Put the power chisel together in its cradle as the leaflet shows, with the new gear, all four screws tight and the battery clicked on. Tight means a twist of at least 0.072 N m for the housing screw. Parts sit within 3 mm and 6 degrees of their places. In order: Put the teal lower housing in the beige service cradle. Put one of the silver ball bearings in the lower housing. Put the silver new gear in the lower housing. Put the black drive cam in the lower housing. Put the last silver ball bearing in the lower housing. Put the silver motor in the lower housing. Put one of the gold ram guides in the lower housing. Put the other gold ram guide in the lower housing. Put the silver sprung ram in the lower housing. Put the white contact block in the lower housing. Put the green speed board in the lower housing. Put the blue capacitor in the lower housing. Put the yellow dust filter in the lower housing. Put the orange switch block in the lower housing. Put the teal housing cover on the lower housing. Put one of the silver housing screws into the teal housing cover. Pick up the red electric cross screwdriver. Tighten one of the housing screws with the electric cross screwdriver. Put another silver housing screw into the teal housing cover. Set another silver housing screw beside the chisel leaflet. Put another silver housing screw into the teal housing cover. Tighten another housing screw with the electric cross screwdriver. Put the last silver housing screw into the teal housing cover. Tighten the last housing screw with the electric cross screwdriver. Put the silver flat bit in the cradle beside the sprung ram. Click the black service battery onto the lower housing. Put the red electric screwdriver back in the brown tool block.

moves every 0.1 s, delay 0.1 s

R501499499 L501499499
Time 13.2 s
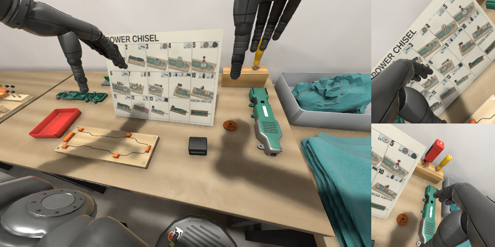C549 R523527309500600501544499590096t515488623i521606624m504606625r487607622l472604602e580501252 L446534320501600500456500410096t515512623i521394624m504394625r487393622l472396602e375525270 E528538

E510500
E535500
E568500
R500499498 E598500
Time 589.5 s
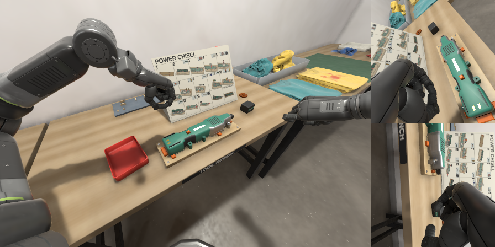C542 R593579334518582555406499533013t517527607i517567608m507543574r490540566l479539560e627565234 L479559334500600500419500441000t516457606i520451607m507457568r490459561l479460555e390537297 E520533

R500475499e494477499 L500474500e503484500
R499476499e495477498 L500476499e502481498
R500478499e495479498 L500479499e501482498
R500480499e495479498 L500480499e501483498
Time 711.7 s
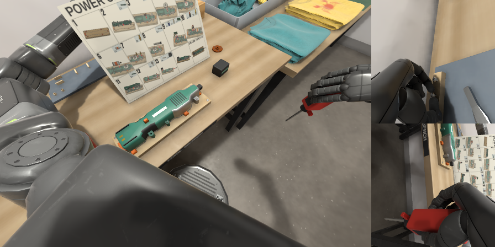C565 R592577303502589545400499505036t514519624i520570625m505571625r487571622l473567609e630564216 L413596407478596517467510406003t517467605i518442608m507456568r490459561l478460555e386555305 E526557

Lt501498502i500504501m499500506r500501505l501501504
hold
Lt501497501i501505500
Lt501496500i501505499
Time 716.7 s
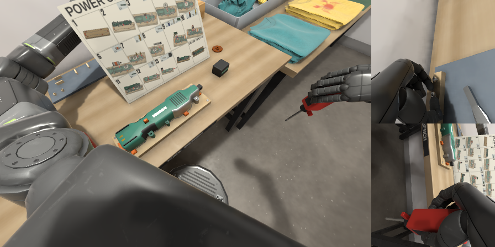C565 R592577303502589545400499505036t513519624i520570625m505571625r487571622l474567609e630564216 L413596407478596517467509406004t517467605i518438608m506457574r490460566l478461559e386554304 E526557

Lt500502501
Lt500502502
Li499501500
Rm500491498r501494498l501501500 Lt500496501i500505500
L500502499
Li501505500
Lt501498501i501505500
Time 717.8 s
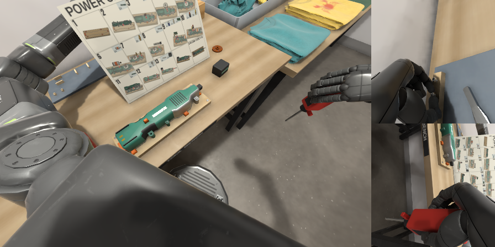C565 R592577303502589545400499505036t513520624i520570625m505571625r487572622l474568609e630564216 L413597407478596517467509406000t517465605i519443607m506457573r490460565l479461559e386554304 E526557

Lt501499501m500500497r500500497
hold
Lm500499498r500499498l500499499
hold
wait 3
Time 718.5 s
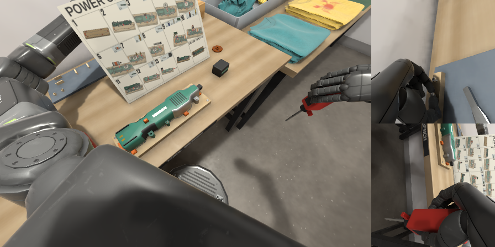C565 R592577303502589545400499505036t513520624i520570625m505571625r487572622l474568609e630564216 L413597407478596517467509406000t517464605i519444607m506456569r490459561l479460555e386554304 E526557

Rt503538486m500491497r501495499l499500500
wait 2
L500500499
Rt504538487l500499500 L499498499
L500495499
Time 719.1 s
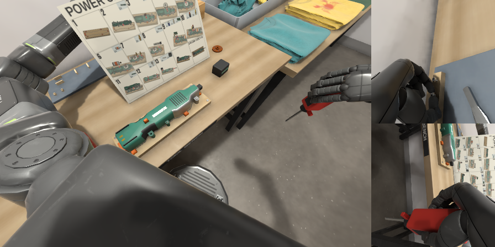C565 R592577303502589545400499505036t513520624i520570625m505571625r488572622l473568609e630564215 L413596407478596517467509406000t517465605i519444607m506456569r490459561l479460555e386554304 E526557

L500493498
L501491498t500498499
L500491499
L500490499
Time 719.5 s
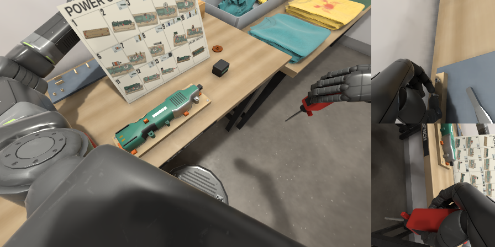C565 R592577303502589545400500505036t514520624i520570625m505571625r488572622l473568609e630564215 L413594407478596517467509406000t517465606i519444608m506456569r490459561l479460555e386554304 E526557

L500490499
hold
hold
L501498499
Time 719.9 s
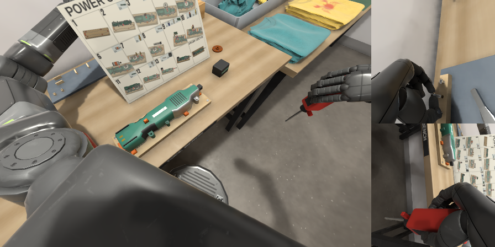C565 R592577303502589545400500505036t514520624i520570625m505571625r488572622l473568609e630564215 L413592407478596517467509406000t517464606i519444608m506456569r490459561l479460555e386554304 E526557

hold
L499496497
L494490492500503501500
L486484485500508501500
L476484475500513500500
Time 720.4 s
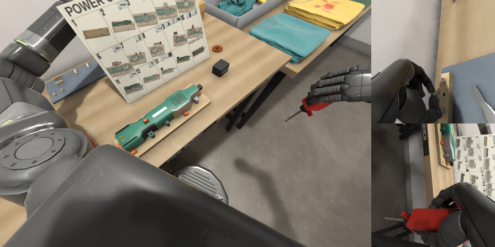C565 R592577303502589545400499505036t514520624i520570625m505571625r488572622l473568609e630564215 L411588404478596518462509408000t517464606i519444608m506456569r490459561l479460555e383552301 E526557

L467488467500516499500
L463491461500515499500
L464493459500513500500e479479457
L466494459500511500500
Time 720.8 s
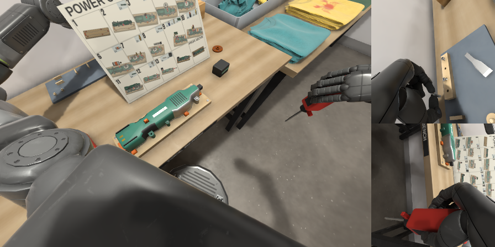C565 R592577303502589545400500505036t514520624i520570625m505571625r488572622l473568609e630564215 L397584389482596523444509417000t517464605i519444608m506456569r490459561l479460555e374543284 E526557

L468494459499509500500
L470491456499507499500e488485457
L475492452499506499500
L486492449500504499500
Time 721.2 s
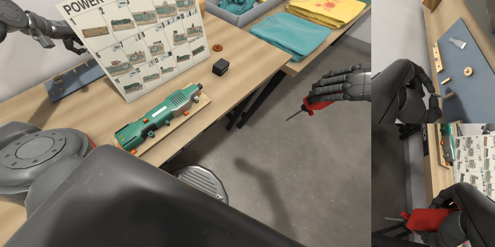C565 R592577303502589545400500505036t514520624i520570625m505571625r488572622l473568609e630564216 L384582369485596525435509425000t517464605i519444608m506456569r490459561l479460555e369537267 E526557

L496494446
L502494445
L506495447
L514496450499500500500
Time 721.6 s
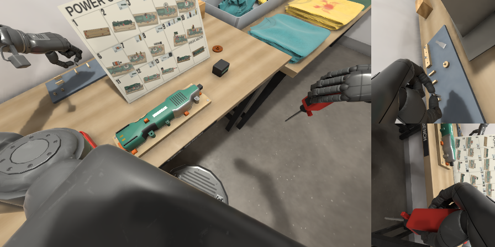C565 R592577303502589545400499505036t514520624i520570625m505571625r488572622l473568609e630564216 L385580350485596525434510425000t517464605i519444608m506456569r490459561l479460555e369532245 E526557

L523497453
L531499456
L533499462
L526500472
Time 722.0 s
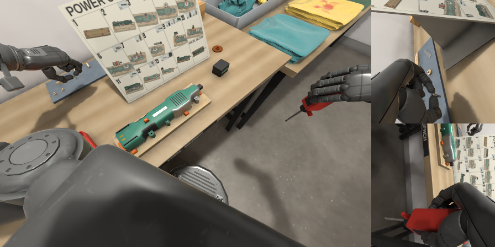C564 R592577303502589545400500505036t514520624i520570625m505571625r488572622l473568609e630564216 L396579332485596525435509425000t517464605i519444608m506456569r490459561l479460555e373528228 E526557

L517500483
L508500492
hold
hold
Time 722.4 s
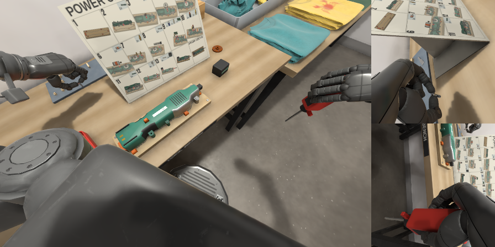C564 R592577303502589545400500505036t514520624i520570625m505571625r488572622l473568609e630564216 L401580327485596524435509425000t517464605i519444608m506456569r490459561l479460555e375526224 E526557

hold
hold
hold
L501500502
hold
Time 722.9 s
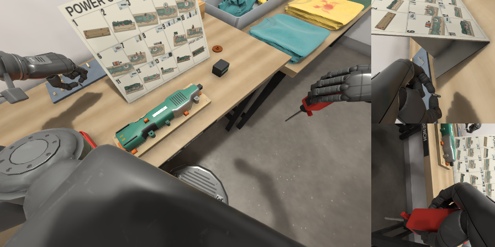C564 R592577303502589545400500505036t514520624i520570625m505571625r488572622l473568609e630564216 L401580327486596524434509425000t517464605i519444608m506456569r490459561l479460555e375527225 E526557

Rt502538486i500479494l500499500 L500500501
hold
hold
hold
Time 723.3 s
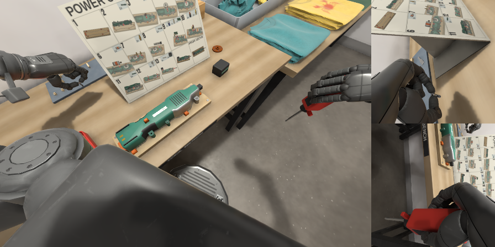C564 R592577303502589545400500505036t514520624i521571625m505572625r488572622l473567609e630564216 L401580328486596524434509425000t517464605i519444608m506456569r490459561l479460555e375527225 E526557

L501499501
L502499503 B499500501
L503499504 B497500502
Rm500490497r500495499l501498500 L504499505500501500500 B496499503
L504499506 B495499503
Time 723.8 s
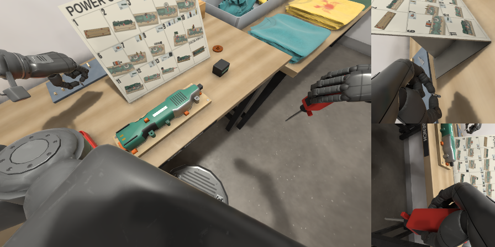C565 R592577303502589545400499505036t514520624i521571625m505572625r488572622l473567609e630564216 L401580329486596524434509425000t517464605i519444608m506456569r490459561l479460555e374526226 E526557

L505500507 B494499503
L506500509500501500500 B493499504
L507499511 B492499505
L508499512500501500500 B492499506
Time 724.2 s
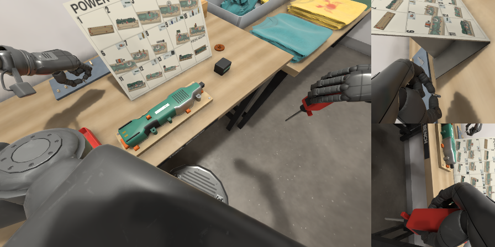C565 R592577303502589545400500505036t514520624i521571625m505571625r488572622l473567609e630564216 L403580332486596524433509426000t517464605i519444608m506456569r490459561l479460555e373525231 E526557

L508499513 B491499506
L509499514501501500500 B490499507
Rl501500500 L510499515501502500500 B488499507
L511499516 B488498508
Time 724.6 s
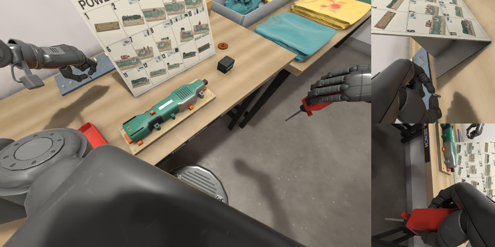C565 R592577303502589545400500505036t514520624i521571625m505571625r488572622l473567609e630564215 L407580338486596525432509427000t517464605i519444608m506456569r490459561l479460555e371524237 E526557

L512499517500502500500 B487498508
L513499518500502500500 B487498509
L514499519500502500500 B486498509
L513499519500502500500 B485498510
